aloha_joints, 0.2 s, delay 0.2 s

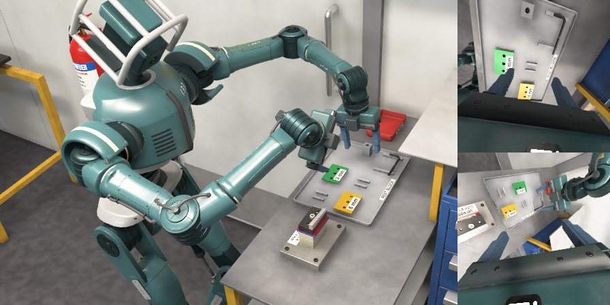R joints 87 16 -66 79 -80 71 66, 515 86 279, 5 70 -71, 5 71 71, 110. L joints 88 56 -86 94 -96 85 125, 517 302 123, 14 -1 -99, 99 -6 14, 77. Torso joints 410. Base. Camera 936 -938 1117, -46 65 -60, 86 49 -12
[1.528, 0.974, -1.500, 1.643, -1.670, 1.492, 2.182, 0.70, 1.510, 0.273, -1.144, 1.386, -1.401, 1.240, 1.158, 1.00, 0.410, 0.000, 0.000, 0.000]

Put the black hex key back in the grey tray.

[1.539, 0.976, -1.493, 1.669, -1.659, 1.511, 2.205, 0.70, 1.510, 0.273, -1.144, 1.386, -1.401, 1.240, 1.159, 1.00, 0.410, 0.000, 0.000, 0.000]
